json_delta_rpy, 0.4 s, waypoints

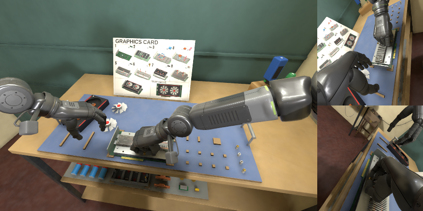R 407 115 24, 0 9 -100, 0 100 9, 0, tips 17 35 106, 19 56 108, 6 43 71, -10 41 63, -22 39 57. L 411 291 121, 0 0 -100, -65 76 -1, 58, tips 15 -10 124, 21 -83 126, 4 -83 125, -12 -84 122, -27 -85 109. Base. Camera 147 15 515, 73 12 -68, 14 -99 -2

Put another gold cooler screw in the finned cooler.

{"right": {"position": {"x": -0.1, "y": 0.2, "z": 1.0}, "rotation": {"roll": 0.2, "pitch": 0.1, "yaw": 0.1}, "grip": 0.06, "thumb": {"thumb_x": 0.0, "thumb_y": -3.5, "thumb_z": -0.1}, "index": {"index_x": -0.4, "index_y": 4.8, "index_z": -0.3}, "middle": {"middle_x": -0.1, "middle_y": 0.1, "middle_z": 0.2}, "little": {"little_x": 0.1, "little_y": 0.0, "little_z": 0.5}}, "left": {"position": {"x": 0.2, "y": 0.2, "z": -0.2}, "thumb": {"thumb_x": 0.0, "thumb_y": -0.1, "thumb_z": 0.0}, "index": {"index_x": 0.0, "index_y": -0.9, "index_z": 0.0}, "middle": {"middle_x": 0.0, "middle_y": -0.1, "middle_z": 0.0}, "ring": {"ring_x": -0.9, "ring_y": 0.1, "ring_z": 0.0}, "little": {"little_x": 0.1, "little_y": -0.1, "little_z": 0.0}}, "base": {"forward": 0.0, "left": 0.3, "turn_left": 0.0}}
